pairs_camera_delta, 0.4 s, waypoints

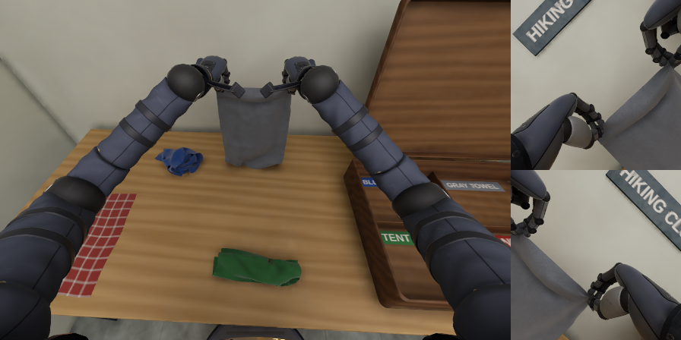R 100 -248 621, 1 11 99, -14 -98 11, 0, tips 15 40 123, 24 54 125, 6 52 124, -10 43 56, -22 42 51. L -97 -253 627, 4 11 99, -21 97 -10, 0, tips 16 -40 123, 24 -52 125, 6 -51 124, -11 -43 56, -22 -42 51. Base. Head 0 50. Camera 672, 0 -64 -77

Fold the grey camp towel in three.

R: position x=+4 y=-67 z=-3 rotation rx=+3.9 ry=+0.3 rz=+0.3 thumb thumb_x=+1 thumb_y=+10 thumb_z=-4 index index_x=-1 index_y=-5 index_z=-2 middle middle_x=+0 middle_y=-4 middle_z=-2 ring ring_x=+0 ring_y=+0 ring_z=+0 little little_x=+0 little_y=+0 little_z=+0 | L: position x=+3 y=-69 z=-3 rotation rx=+3.9 ry=+0.2 rz=+0.4 thumb thumb_x=+1 thumb_y=-10 thumb_z=-4 index index_x=-1 index_y=+5 index_z=-2 middle middle_x=+0 middle_y=+4 middle_z=-2 ring ring_x=+0 ring_y=+0 ring_z=+0 little little_x=+1 little_y=+0 little_z=+0 | base forward=+0 left=+0 turn_left=+0.0 | head pan=+0.0 tilt=+0.2
